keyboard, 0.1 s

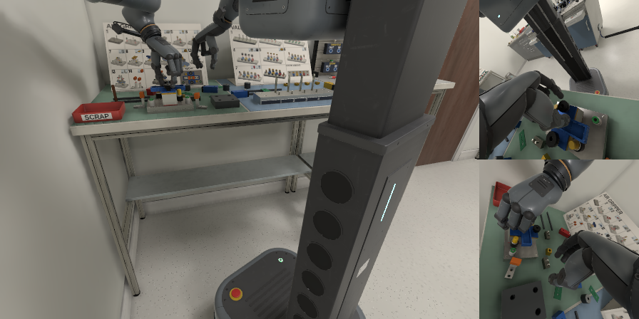R -119 117 914, 0 100 0, -92 0 39, 36, tips 17 20 124, 26 73 125, 6 73 125, -13 40 66. L -229 159 810, 1 100 0, -88 1 47, 21, tips 17 -20 124, 26 -72 125, 6 -43 75, -13 -40 67. Base. Camera 1104, 0 48 88, 100 -1 0

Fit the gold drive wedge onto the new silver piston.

-
